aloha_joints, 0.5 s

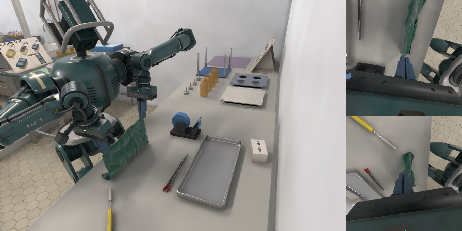R joints 86 56 -66 114 107 -99 -44, 389 -195 1023, -7 24 -97, -96 -27 0, 2. L joints 117 30 -97 123 -69 73 16, 324 33 1022, 4 -17 -98, -96 -26 0, 2. Torso joints 354. Base. Camera 933 -485 1440, -57 67 -48, 77 63 -5
[2.044, 0.531, -1.693, 2.154, -1.209, 1.279, 0.281, 0.01, 1.497, 0.977, -1.158, 1.988, 1.868, -1.733, -0.771, 0.02, 0.354, 0.000, 0.000, 0.000]

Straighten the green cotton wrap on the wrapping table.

[1.951, 0.553, -1.789, 2.071, -1.320, 1.229, 0.165, 0.03, 1.426, 0.889, -1.213, 1.859, 1.747, -1.669, -0.854, 0.03, 0.356, 0.000, 0.000, 0.000]
